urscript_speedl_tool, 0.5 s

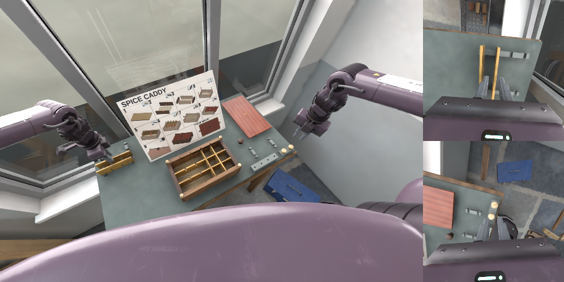R 378 563 372, 0 100 0, 75 0 -66, 17. L -454 629 304, 0 100 0, -49 0 87, 22. Base. Camera 714, 0 85 52, 100 0 0

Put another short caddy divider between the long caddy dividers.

speedl(in_tool([0.000, 0.000, 0.000, 0.00, 0.00, 0.00]), a=5) # right
rq_move(215) # right
speedl(in_tool([-0.005, 0.004, 0.029, 0.00, 0.00, 0.01]), a=5) # left
rq_move(203) # left
set_base([0.000, 0.000, 0.000])
